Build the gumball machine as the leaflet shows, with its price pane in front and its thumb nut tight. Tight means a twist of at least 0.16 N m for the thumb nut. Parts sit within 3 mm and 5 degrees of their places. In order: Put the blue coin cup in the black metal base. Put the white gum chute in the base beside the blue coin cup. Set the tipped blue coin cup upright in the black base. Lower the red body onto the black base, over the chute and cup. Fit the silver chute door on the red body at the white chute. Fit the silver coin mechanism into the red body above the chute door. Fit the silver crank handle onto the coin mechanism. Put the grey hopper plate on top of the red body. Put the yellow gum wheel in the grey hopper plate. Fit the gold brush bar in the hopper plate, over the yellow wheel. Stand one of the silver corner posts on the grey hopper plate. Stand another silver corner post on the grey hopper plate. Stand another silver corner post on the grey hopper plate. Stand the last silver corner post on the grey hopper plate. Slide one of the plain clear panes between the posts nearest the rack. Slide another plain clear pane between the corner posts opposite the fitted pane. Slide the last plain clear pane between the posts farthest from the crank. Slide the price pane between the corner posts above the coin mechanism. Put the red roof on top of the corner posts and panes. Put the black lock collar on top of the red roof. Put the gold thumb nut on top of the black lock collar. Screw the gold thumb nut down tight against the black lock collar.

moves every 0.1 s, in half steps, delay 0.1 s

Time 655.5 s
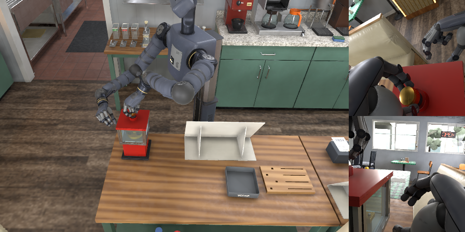C541 R413755532555562444478447418041t515519624i524575625m506575625r490540566l479539560e435737643 L444731527500600500590500544025t516473624i523433625m506434625r490459558l479460552e510660473

L503498500500538500500t500485496i499508498e538494487
L501498502500538500500t500483495i499509498m499509497l500499499
L501500502500538500500t500481494i499510497m499510496r500499499
L501500502500538500500t500482495i499509498m500509497
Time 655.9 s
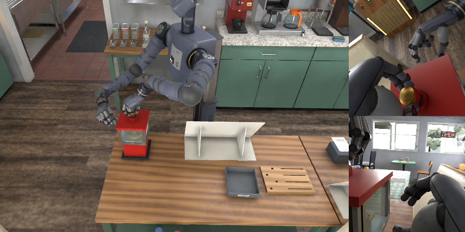C541 R413755532555562444478447418041t515519624i524575625m506575625r490540566l479539560e435736642 L445731527500600500599500517024t516472624i524433625m506434625r490458556l478458551e518659470

L500498500500538500500t500487497i499507499m500507498
L500498500502538499500
L501498502502538499500i499507498
L501500502501538502500e517488499
